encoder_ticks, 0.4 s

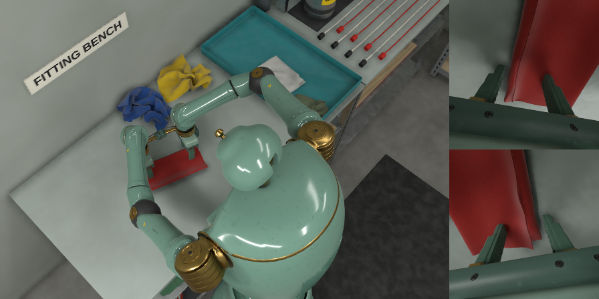R joints 90 25 -106 84 109 -79 12, 541 -117 776, -7 7 -100, 94 -34 -9, 57. L joints 66 -2 -52 51 82 -117 -31, 598 40 775, -9 -1 -100, -94 34 8, 57. Torso joints 283. Base. Camera -143 450 2330, 33 -37 -87, -74 -67 1
3073,2338,838,3002,3293,1153,2181,57,2802,2028,1452,2624,2986,712,1694,57,283,0,0,2048

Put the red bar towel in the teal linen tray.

3070,2335,838,2997,3291,1155,2180,57,2807,2022,1454,2610,2991,707,1692,57,282,0,0,2048
